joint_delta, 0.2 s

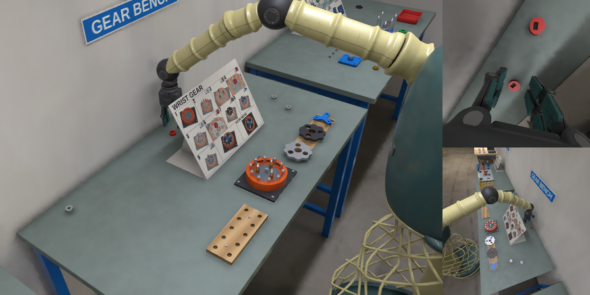R joints 108 7 -3 58 1 -51 82, 961 -345 52, 0 0 -100, -100 0 0, 46. Torso joints 734. Base. Camera 456 971 1019, 18 -76 -62, -98 -22 -1

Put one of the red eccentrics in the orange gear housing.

R498500500500500502500496 B500500500
